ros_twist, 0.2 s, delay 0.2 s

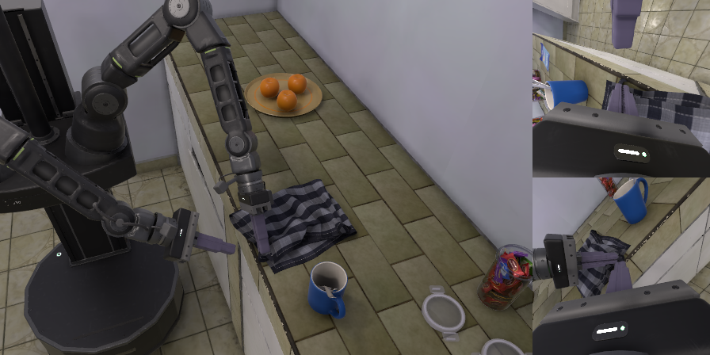R 501 396 58, 22 84 -50, 82 -44 -36, 0. L 500 485 23, 64 0 -77, -77 -4 -64, 3. Camera 1091 252 879, -67 26 -70, 35 94 2

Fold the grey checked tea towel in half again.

right_twist: {linear: {x: 0.000, y: 0.001, z: 0.000}, angular: {x: 0.00, y: 0.00, z: 0.00}}
right_gripper: {position: 0.000}
left_twist: {linear: {x: 0.003, y: 0.004, z: 0.001}, angular: {x: -0.03, y: 0.58, z: 0.11}}
left_gripper: {position: 0.001}
